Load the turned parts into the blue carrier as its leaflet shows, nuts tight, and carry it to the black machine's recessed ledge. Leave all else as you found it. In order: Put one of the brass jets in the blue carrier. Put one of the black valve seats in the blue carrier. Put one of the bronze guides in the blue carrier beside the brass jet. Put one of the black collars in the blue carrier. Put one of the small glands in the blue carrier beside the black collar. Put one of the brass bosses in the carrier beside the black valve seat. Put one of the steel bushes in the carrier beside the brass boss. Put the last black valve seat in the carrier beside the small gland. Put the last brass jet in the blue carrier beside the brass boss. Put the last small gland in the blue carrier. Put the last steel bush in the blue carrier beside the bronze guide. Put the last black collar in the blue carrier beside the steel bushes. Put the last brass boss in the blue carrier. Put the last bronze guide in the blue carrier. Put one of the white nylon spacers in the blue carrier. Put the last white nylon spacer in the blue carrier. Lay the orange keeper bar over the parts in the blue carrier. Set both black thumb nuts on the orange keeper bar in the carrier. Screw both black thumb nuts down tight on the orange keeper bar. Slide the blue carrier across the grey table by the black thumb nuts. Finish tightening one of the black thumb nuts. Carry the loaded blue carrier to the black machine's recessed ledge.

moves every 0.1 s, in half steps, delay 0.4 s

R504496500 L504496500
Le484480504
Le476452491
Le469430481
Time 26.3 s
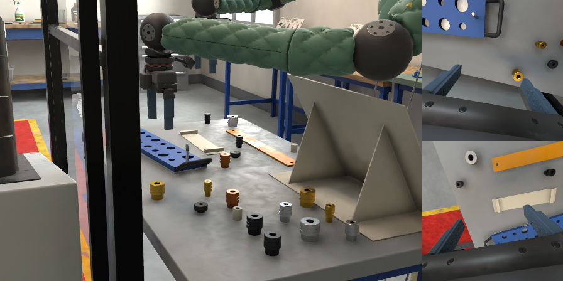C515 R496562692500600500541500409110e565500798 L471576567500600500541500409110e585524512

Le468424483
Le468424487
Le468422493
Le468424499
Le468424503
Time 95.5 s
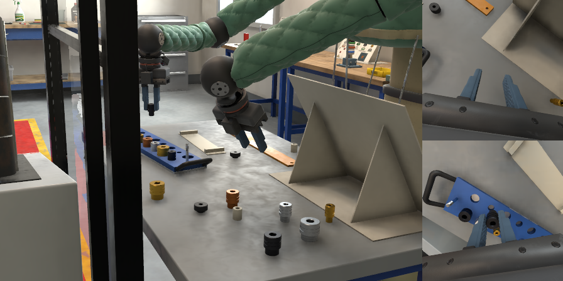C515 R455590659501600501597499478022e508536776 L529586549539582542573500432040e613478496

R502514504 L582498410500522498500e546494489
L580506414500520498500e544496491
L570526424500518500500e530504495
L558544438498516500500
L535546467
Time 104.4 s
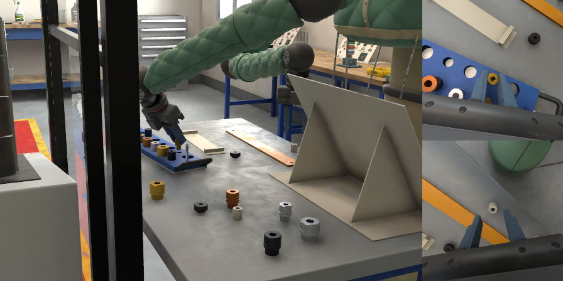C515 R564598637501600500597500478040e527563755 L480601616541582540569500428019e558498541

R502498500
hold
L504498500
L504500498
L504502498
L502504500
L502506500
L502510500
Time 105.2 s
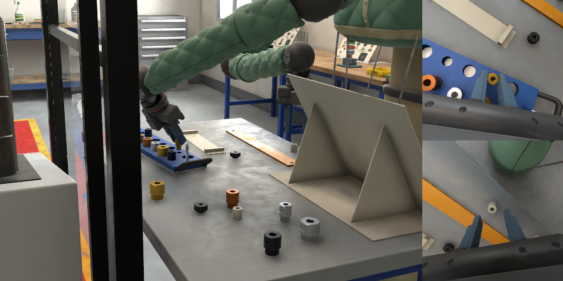C515 R564598637501600500597500478040e527563755 L480601615541582540569500428019e558497541

L502514500
L502516500
L504514500
hold
L502500500
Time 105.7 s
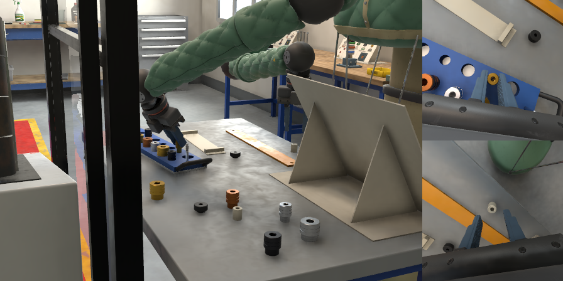C515 R564598637500600500597500478040e527563755 L480603615541582540570500428019e558499541

L502498500498500500500
hold
hold
L502498500500500500511
hold
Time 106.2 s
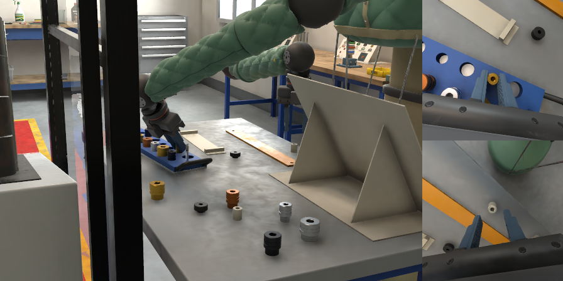C515 R564598637501600500597500478040e527563755 L480606615541582540570500428019e558501543

hold
hold
L502490500
L502470500
L504446496498500502528
L512420486496496502500e503454472
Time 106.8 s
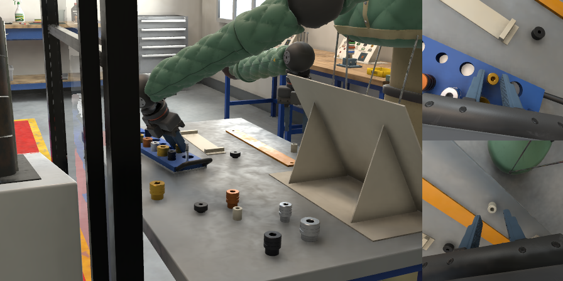C515 R564598637501600500597500478040e527563755 L480606615541582540570500428030e558501543

L521406465494494502500e519438451
L534422437492490504500e538442435
L548452415490488506500e552454429
L555480402488488506500
L555492398488488506500
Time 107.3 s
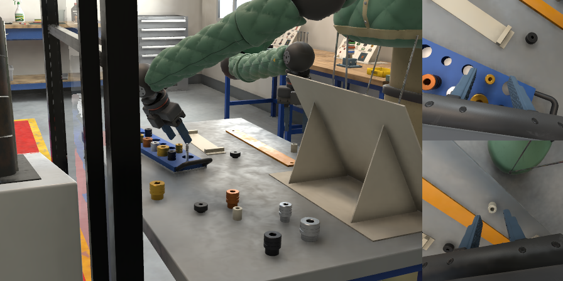C515 R564598637501600500597500478040e527563755 L481597614540583539570499429058e559494538

L559500394488488506500
L557498398488488506500
L557498398486486506500e567478448
L555498400486486506500e567476452
L557498400488488506500e567480456
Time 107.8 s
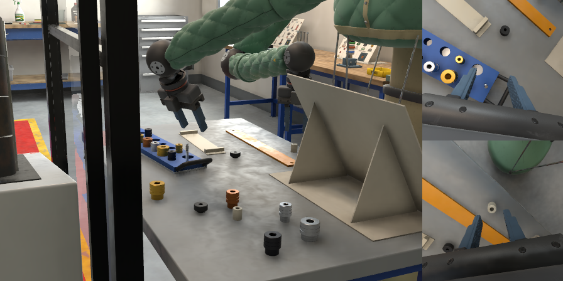C515 R565598637500600500597500478040e527563755 L492586593532588535577497436058e574481519

L555498400488488506500e571482458
L557498398486488506500e571486462
L555498400486488506500e569486466
L557498398486488506500e571486468
L555498402488488506500e569486472
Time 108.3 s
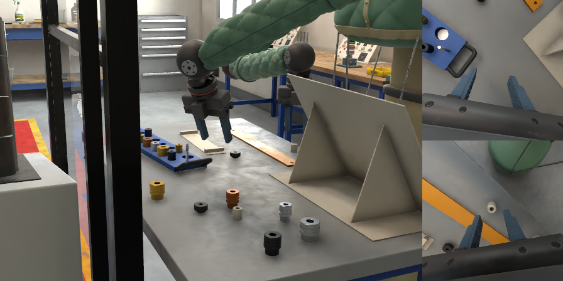C515 R565598637500600500597500478040e527563755 L507587567523593528584496446058e595474503

L555498400488488506500
L555496400486488508500
L557496398486486508500
L557496400488486506500e566492484
L557498398488488506500
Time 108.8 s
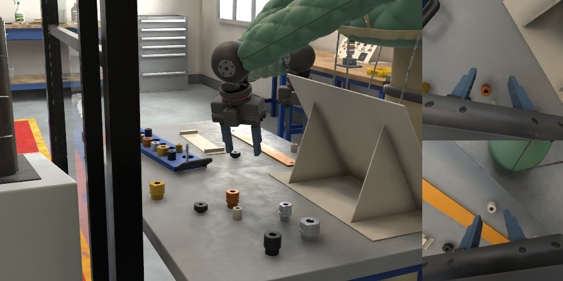C515 R565598637500600500597500478040e527563755 L521587540514597520590496456058e616468493

L557498398486488506500
L555500400486488506500
L553508404486488506500e550502495
L546528417488490506500e530506497
L536544437492492504500
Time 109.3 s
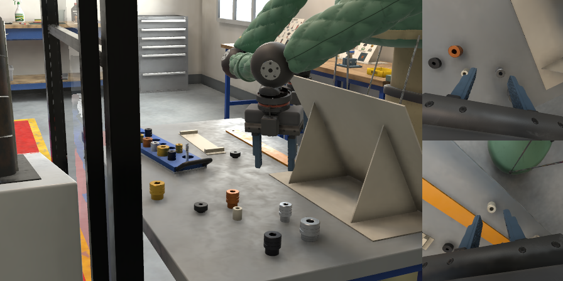C515 R565598637500600500597500478040e527563755 L536587513506599510594498467058e639465488

L521544467496496502500
L508534488
L500516502
L502502504
hold
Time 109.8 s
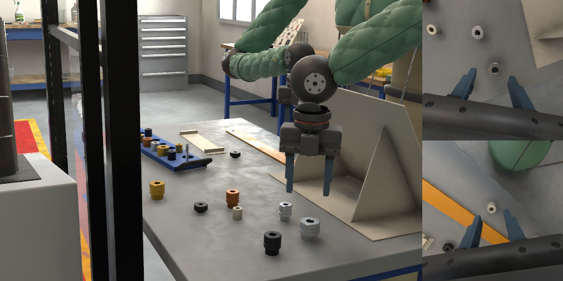C515 R565598637500600500597500478040e527563755 L548593491501600501597500476058e653466486

hold
hold
hold
L498496504
L498496506
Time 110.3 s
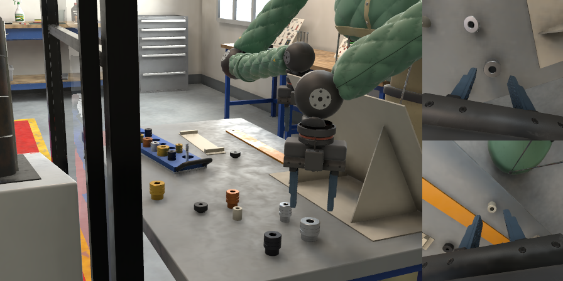C515 R565598637500600500597500478040e527563755 L549598489500600500597500477058e652467486

hold
hold
L502496504
hold
L502502504
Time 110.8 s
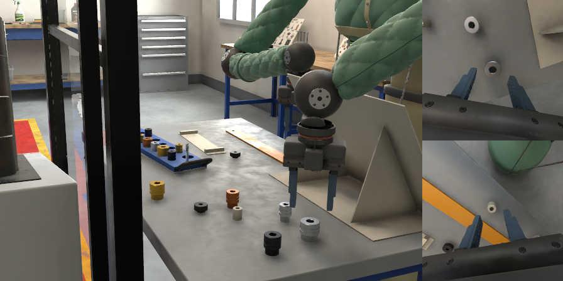C515 R565598637500600500597500478040e527563755 L549598490500600500597500477058e652467486

L502516502
L502530502
L502540502
L500538502
L500528502
L502518502
